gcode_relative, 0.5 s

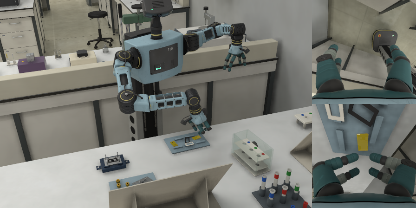R 480 -48 35, 4 26 -97, -99 16 0, 19, tips 19 -17 109, 19 18 109, -19 18 109, -19 -18 109. L 279 404 211, 0 0 -100, 0 -100 0, 112, tips 19 66 131, 19 -66 131, -19 -66 131, -19 66 131. Base. Camera 1520 -1048 988, -72 50 -48, 59 81 -4

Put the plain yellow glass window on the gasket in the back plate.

T1 G91 G1 X-0.3 Y0.4 Z-21.1 A0.0 B0.0 C0.0 S18.8
